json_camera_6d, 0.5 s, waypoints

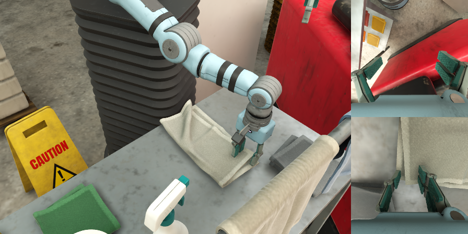R 199 105 873, -2 70 72, -70 -52 49, 43. L 456 -354 1071, 1 71 70, 42 -64 65, 120. Camera 714, -1 -71 -70
{"right": {"position": [0.199, 0.105, 0.873], "rotation": [-0.713, 0.492, -0.499, -0.701, -0.521, 0.488], "gripper": 0.043}, "left": {"position": [0.456, -0.354, 1.071], "rotation": [-0.907, -0.287, 0.306, 0.420, -0.638, 0.646], "gripper": 0.120}}

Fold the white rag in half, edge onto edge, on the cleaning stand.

{"right": {"position": [0.197, 0.107, 0.872], "rotation": [-0.709, 0.495, -0.502, -0.705, -0.515, 0.488], "gripper": 0.023}, "left": {"position": [0.456, -0.354, 1.071], "rotation": [-0.908, -0.287, 0.306, 0.420, -0.638, 0.646], "gripper": 0.120}}
